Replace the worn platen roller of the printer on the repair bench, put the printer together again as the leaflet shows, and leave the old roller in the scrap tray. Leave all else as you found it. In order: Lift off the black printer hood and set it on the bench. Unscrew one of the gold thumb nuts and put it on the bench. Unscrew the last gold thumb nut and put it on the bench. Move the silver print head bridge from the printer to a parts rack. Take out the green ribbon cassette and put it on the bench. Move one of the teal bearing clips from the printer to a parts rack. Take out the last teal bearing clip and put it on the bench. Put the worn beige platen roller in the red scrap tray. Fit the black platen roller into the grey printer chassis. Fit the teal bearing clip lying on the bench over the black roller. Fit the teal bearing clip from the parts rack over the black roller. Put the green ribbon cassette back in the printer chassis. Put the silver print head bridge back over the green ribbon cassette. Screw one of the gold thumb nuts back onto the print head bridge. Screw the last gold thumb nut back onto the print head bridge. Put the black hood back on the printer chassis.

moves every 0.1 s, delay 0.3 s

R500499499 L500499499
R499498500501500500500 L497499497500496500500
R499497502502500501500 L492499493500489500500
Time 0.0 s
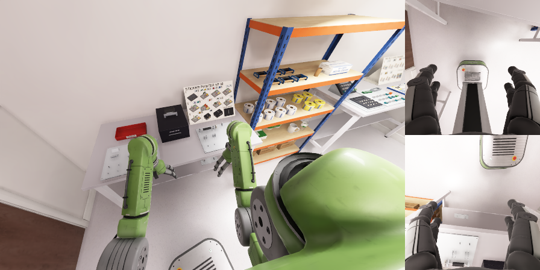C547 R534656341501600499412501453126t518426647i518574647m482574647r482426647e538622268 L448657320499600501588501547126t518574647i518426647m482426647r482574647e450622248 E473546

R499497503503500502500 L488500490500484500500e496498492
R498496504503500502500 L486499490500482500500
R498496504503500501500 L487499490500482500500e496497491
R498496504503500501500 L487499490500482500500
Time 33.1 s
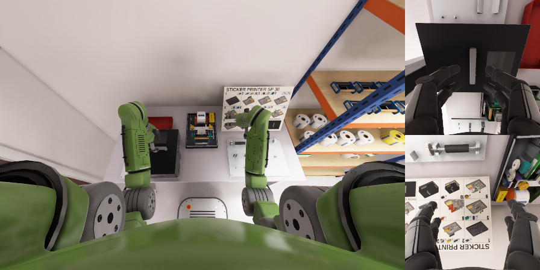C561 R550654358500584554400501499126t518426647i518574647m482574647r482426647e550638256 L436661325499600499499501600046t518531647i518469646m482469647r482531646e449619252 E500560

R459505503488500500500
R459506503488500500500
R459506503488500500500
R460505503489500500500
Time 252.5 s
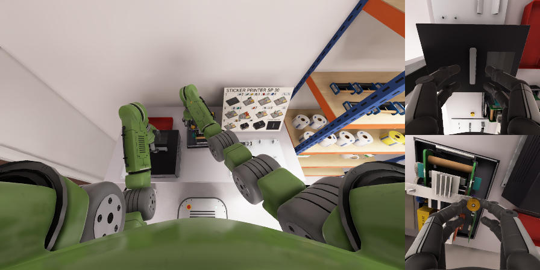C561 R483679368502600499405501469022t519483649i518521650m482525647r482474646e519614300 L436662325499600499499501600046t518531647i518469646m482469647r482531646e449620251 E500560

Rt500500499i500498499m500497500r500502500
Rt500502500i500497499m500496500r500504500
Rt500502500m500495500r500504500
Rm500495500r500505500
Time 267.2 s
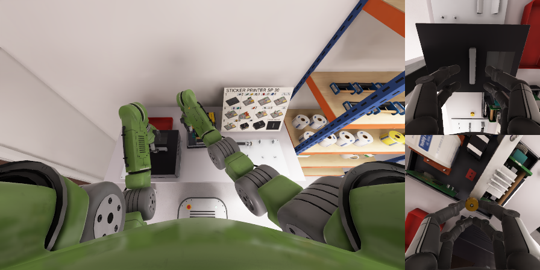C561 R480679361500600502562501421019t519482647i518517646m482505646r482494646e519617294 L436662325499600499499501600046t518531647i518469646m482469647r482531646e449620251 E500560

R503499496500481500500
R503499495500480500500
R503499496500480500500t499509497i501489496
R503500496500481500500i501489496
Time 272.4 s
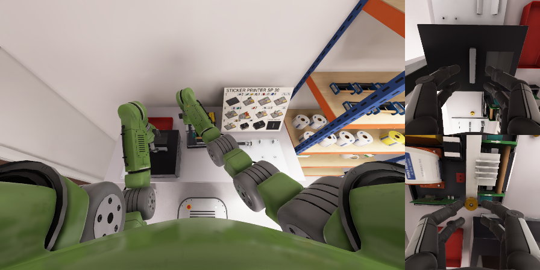C561 R479679363501600501511501401032t519476647i518524647m482524646r482477646e518616296 L436661325499600499499501600046t518531647i518469646m482469647r482531646e449619251 E500560

R502499502500520500500
R501498502500519500500
R501499501500519500500
R502499501500520500500
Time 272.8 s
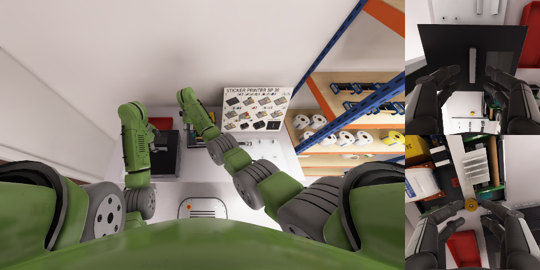C561 R479679364501600500483500401032t519476647i518524647m482524646r482477646e518615297 L436661325499600499499501600046t518531647i518469646m482469647r482531646e449619251 E500560

R502499501500520500500
R503499502500519500500
R503499502500519500500
R503499501500520500500
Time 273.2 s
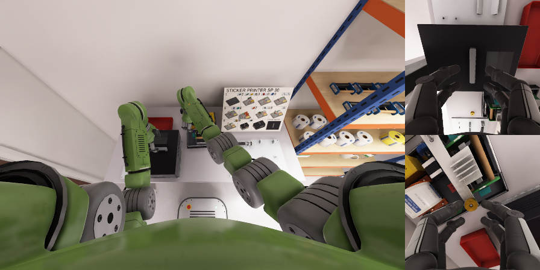C561 R480679366501600500456500410032t519476647i518524647m482524646r482477646e518615298 L436661325499600499499501600046t518531647i518469646m482469647r482531646e449619251 E500560

R502500501500520500500
R503500501500520500500
R503499501500519500500
R504498501500519500500
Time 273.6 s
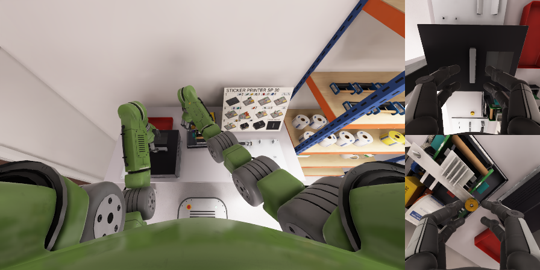C561 R480679367501600499432500426032t519476647i518524647m482524646r482477646e518614299 L436661325499600499499501600046t518531647i518469646m482469647r482531646e449619251 E500560

R504499500500520500500
R504499500500520500500
R504499499500520500500
R504498500500520500500
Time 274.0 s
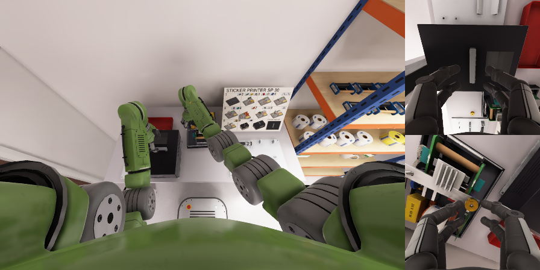C561 R481679368501600499415500448032t519476647i518524647m482524646r482477646e518614300 L436661325499600499499501600046t518531647i518469646m482469647r482531646e449619251 E500560

R504499499500519500500
R504499500500519500500
R505500499500520500500
R504499499501520500500
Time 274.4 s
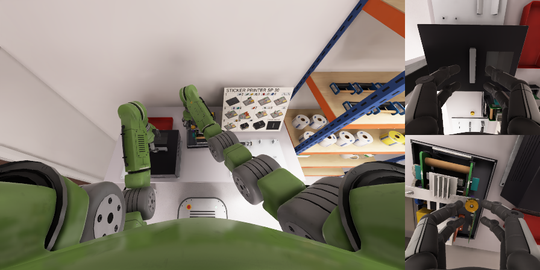C561 R482679368501600499403500475032t519476647i518524647m482524646r482477646e519615300 L436661325499600499499501600046t518531647i518469646m482469647r482531646e449619251 E500560

R504499498500520500500
R503499498500519500500
R504499498500519500500
R504499498500520500500
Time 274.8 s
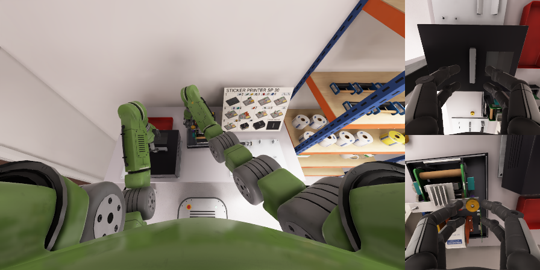C561 R484679368500600499400500503032t519476647i518524647m482524646r482477646e520616299 L436661325499600499499501600046t518531647i518469646m482469647r482531646e449619251 E500560

R504499498500520500500
R504500497500520500500
R504500497500519500500
R504499498500519500500
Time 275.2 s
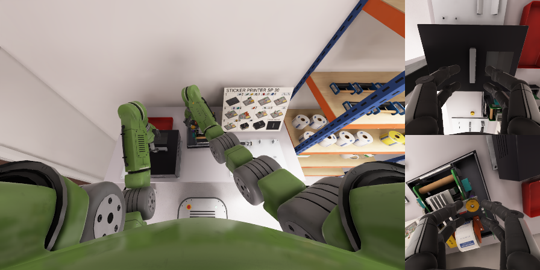C561 R485679368500600498405500531032t519476647i518524647m482524646r482477646e521617299 L436661325499600499499501600046t518531647i518469646m482469647r482531646e449619251 E500560

R504499498500518500500
R503499498500511500500
R502499499500504500500
hold
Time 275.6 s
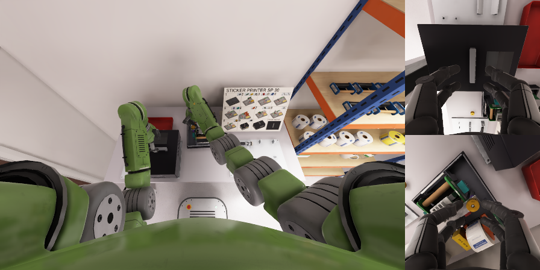C561 R486679367500600498417501556032t519476647i518524647m482524646r482477646e521618298 L436661325499600499499501600046t518531647i518469646m482469647r482531646e449619251 E500560

hold
R499500499
R499502499
hold
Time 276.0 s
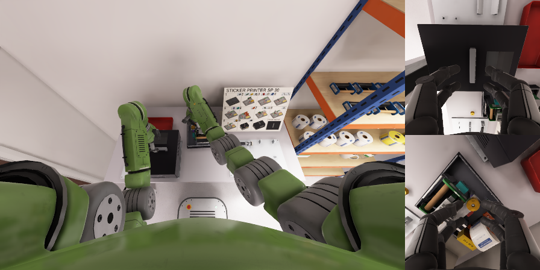C561 R487679367500600498421501561032t519476647i518524647m482524646r482477646e522618298 L436661325499600499499501600046t518531647i518469646m482469647r482531646e449619251 E500560

hold
hold
Rt500505500i500495500m500495500r500504500
hold
